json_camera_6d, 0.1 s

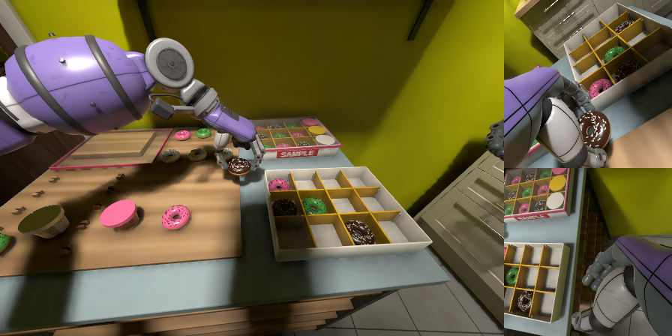R 420 -36 258, -65 76 5, -2 -8 100, 39, tips 15 20 124, 21 74 125, 4 74 125, -12 75 122. L -30 -8 394, 0 77 64, -100 4 -6, 50, tips 15 -14 124, 24 -79 125, 6 -79 125, -10 -41 59. Base. Camera 321, 0 -76 -65
{"right": {"position": [0.420, -0.036, 0.258], "rotation": [-0.761, -0.645, -0.068, -0.020, -0.081, 0.997], "gripper": 0.039, "thumb": [0.015, 0.020, 0.124], "index": [0.021, 0.074, 0.125], "middle": [0.004, 0.074, 0.125], "ring": [-0.012, 0.075, 0.122]}, "left": {"position": [-0.030, -0.008, 0.394], "rotation": [0.069, 0.643, -0.763, -0.998, 0.042, -0.055], "gripper": 0.050, "thumb": [0.015, -0.014, 0.124], "index": [0.024, -0.079, 0.125], "middle": [0.006, -0.079, 0.125], "ring": [-0.010, -0.041, 0.059]}, "base": [0.000, 0.000, 0.000]}

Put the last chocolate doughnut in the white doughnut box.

{"right": {"position": [0.420, -0.036, 0.258], "rotation": [-0.761, -0.645, -0.068, -0.021, -0.081, 0.996], "gripper": 0.039, "thumb": [0.015, 0.020, 0.125], "index": [0.021, 0.074, 0.125], "middle": [0.004, 0.074, 0.125], "ring": [-0.012, 0.075, 0.122]}, "left": {"position": [0.001, -0.006, 0.391], "rotation": [0.061, 0.649, -0.759, -0.998, 0.037, -0.048], "gripper": 0.035, "thumb": [0.015, -0.020, 0.124], "index": [0.024, -0.076, 0.125], "middle": [0.006, -0.075, 0.124], "ring": [-0.010, -0.041, 0.060]}, "base": [0.000, 0.000, 0.000]}
